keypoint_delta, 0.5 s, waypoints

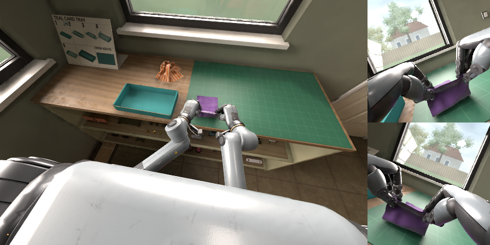R 179 527 364, -26 79 56, 14 -54 83, 0, tips 16 34 125, 24 48 124, 6 47 124, -13 48 121. L 81 530 383, 42 79 45, -14 54 -83, 0, tips 16 -36 125, 24 -50 125, 6 -49 126, -13 -48 121. Base. Head 10 60. Camera 1417, 0 87 50, 100 0 0

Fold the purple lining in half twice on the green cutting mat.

R501498503500501498500501498t501515496i500496498m500498499r500500500 L500497502500502498500502498t501486496i499506498m500504498r500500500 B500500500 E499500
